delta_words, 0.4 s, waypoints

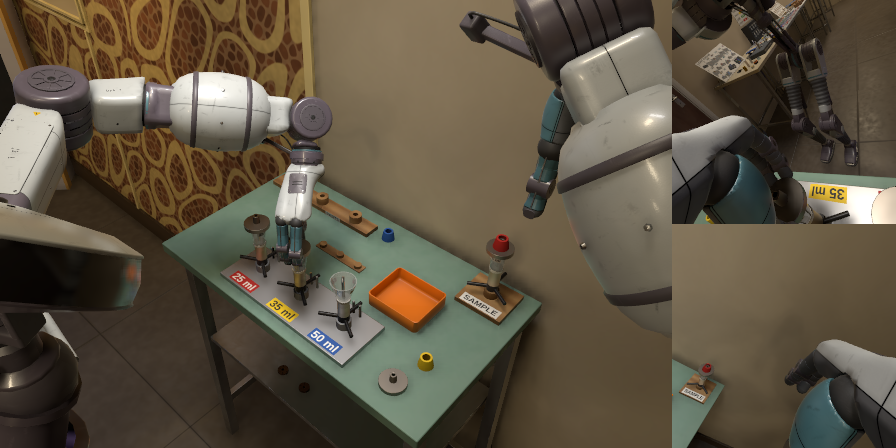R 261 389 551, 0 100 0, 75 0 66, 119, tips 21 -13 152, 30 130 154, 6 130 155. L -96 781 883, 2 100 -1, 12 1 99, 48, tips 21 -23 153, 33 -91 155, 9 -91 154. Base. Camera 934, -1 63 77, 100 2 0

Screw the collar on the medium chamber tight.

R right 0 tipaway 0t500500500 L up 1 near 2 tipaway 1 cw 52 tipleft 1 close 15t500489499i499505499m500505499 B500500500
